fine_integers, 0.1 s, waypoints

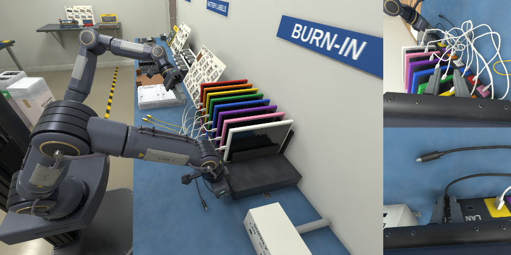R 631 -287 37, 37 0 -93, 1 100 0, 10. L 560 73 213, 30 -73 -62, -24 57 -79, 24. Base. Camera 432 -585 607, 20 74 -64, 97 -24 1
63090,-28733,3713,105,27583,-27,975,55990,7315,21251,-5295,26288,-12838,2356,0,0,0

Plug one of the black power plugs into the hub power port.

63476,-28651,3863,283,27592,-49,695,55894,7350,21293,-5294,26287,-12842,2356,-3,-1,0
